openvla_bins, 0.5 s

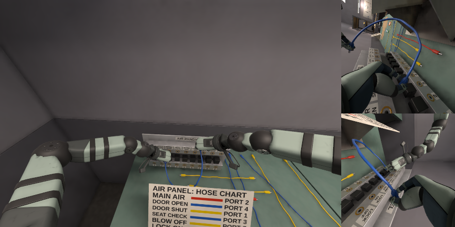R 146 168 561, 4 36 93, -100 -5 6, 1, tips 13 30 104, 13 49 105, 5 38 53, -9 36 47. L -28 271 657, 2 53 85, -100 -4 5, 2, tips 14 -28 104, 15 -49 105, 5 -38 53, -9 -37 47. Base. Camera 1596, 0 -82 -58

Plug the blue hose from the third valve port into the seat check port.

126 143 139 126 126 127 0 128 128 128 128 128 128 128 128 128 128 128 128 142 173 159 128 128 128 0 128 126 127 128 130 128 128 128 128 128 128 128 128 128 128
